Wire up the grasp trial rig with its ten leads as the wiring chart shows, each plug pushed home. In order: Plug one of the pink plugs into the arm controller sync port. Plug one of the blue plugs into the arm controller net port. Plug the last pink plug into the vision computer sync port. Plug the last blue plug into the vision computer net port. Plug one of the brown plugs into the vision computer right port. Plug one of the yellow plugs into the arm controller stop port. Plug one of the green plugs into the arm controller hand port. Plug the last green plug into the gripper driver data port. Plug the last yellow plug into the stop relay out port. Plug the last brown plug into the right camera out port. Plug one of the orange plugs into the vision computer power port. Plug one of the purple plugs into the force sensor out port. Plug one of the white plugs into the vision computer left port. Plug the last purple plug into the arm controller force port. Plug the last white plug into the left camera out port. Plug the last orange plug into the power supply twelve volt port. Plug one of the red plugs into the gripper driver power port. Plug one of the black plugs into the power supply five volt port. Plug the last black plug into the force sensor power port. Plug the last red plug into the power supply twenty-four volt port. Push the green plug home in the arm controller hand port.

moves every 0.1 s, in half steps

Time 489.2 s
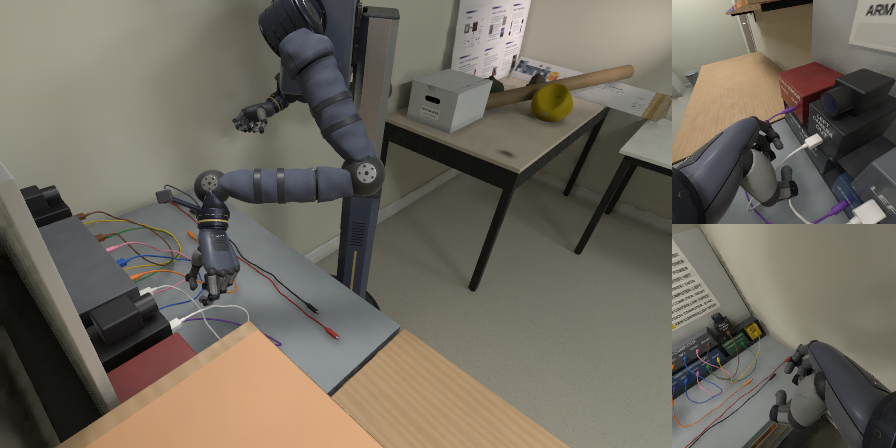C537 R436643564489553416401500514015t517525606i518568607m506544574r490540566l479539559e542608586 L440653391463588470439501579015t517474606i517432608m506457574r490460566l479460559e520606437

L527500569499528504500l500501501e566464522
L527500569499528504500
L520502570501528502500e553462517
L512504570501530502500
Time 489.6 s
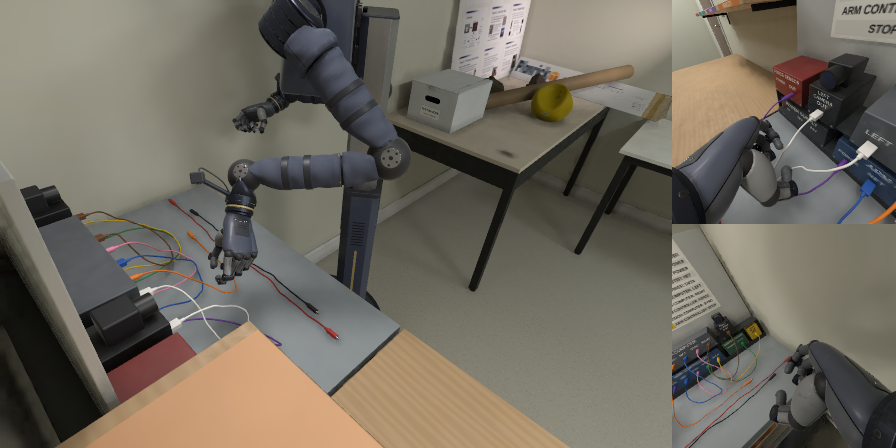C537 R436643564489553416401500513015t517525606i518568607m506544574r490540566l479539559e542608586 L445653407455587479458500591015t517474606i517432608m506457574r490460566l479461560e533598442

L502506567499532502500
L497508565499532502500e524476502
L489510563499530502500
L484512560500530500500e505488491
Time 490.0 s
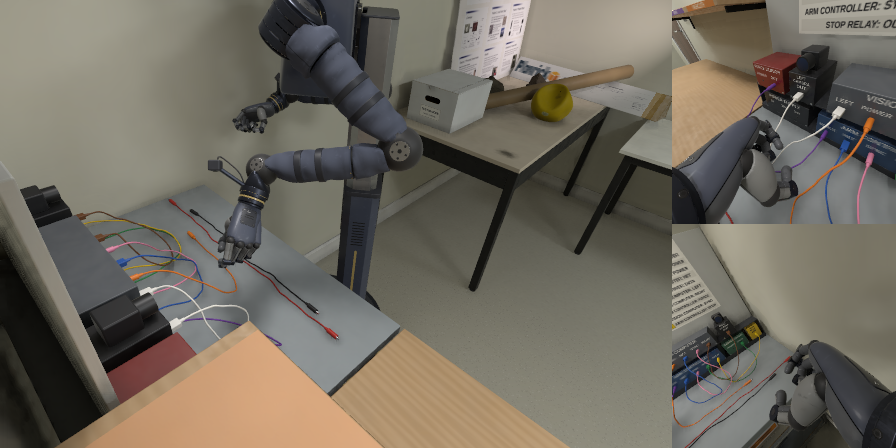C537 R436643564489553416401500513015t517525606i518568607m506544574r490540566l479539559e542608586 L443655422451586489480501598015t517474606i517432608m506457574r490460566l479461560e539593443

L484512560500532500500
L484514558502532501500
L484514558502532501500
L484512558500532500500e495496482
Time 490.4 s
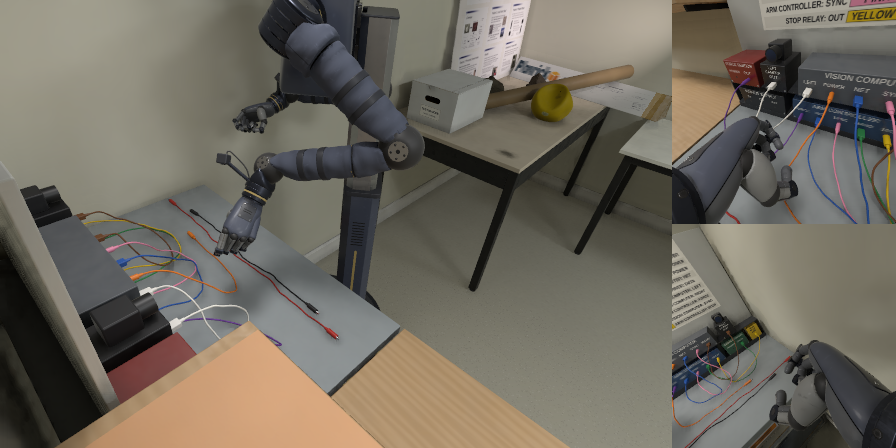C537 R436643564489553416401500514015t517525606i518568607m506544574r490540566l479539559e542608586 L439658435450586502504500600015t517474606i517432608m506457574r490460566l479461560e539592441

L484512558500532500500
L482512559500532500500t500499500i500501499
L477512562500530500500i500501500
L470514562500530500500e475518485
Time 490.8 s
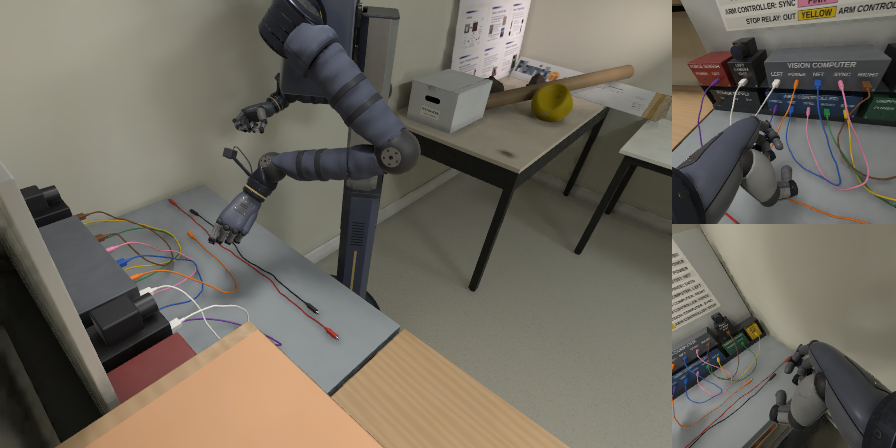C537 R436643564489553416401500514015t517525606i518568607m506544574r490540566l479539559e542608586 L435661449452587513527501596014t517474606i517432607m506457574r490460566l479461560e537593439

L465518559502528501500t500498499i500503499m500500499r500500499l500500499
L462520556502526501500t500500501i500501500m500499500r500499500l501500500
L462522556501524498500t500498500i500503499m500500499r500500499l500500499
L461522560501522498500t500501501i500500501m500500501r500500501l500500501e459536499
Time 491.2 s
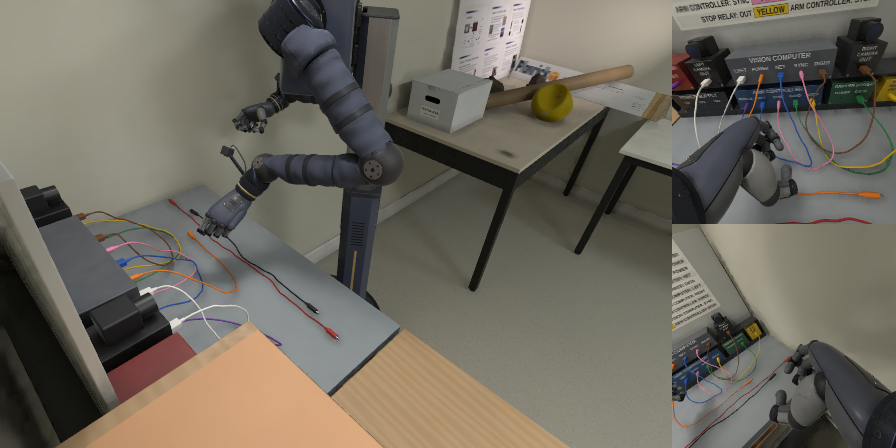C537 R436643564489553416401500514015t517525606i518568607m506544574r490540566l479539559e542608586 L427665462456587522545500589012t517472606i517434607m506456573r490460565l479461559e529599438

L459520559500522500500t500498499i500502499m500500499r500500499l500500499
L457520557500524500500t500501500i500500501m500500501r500500501l500500501
L457520557502522501500t500497499i500503499m500500499r500500499l500500499
L457522557502522501500t500501500i500500501m500500501r500500501l500500501
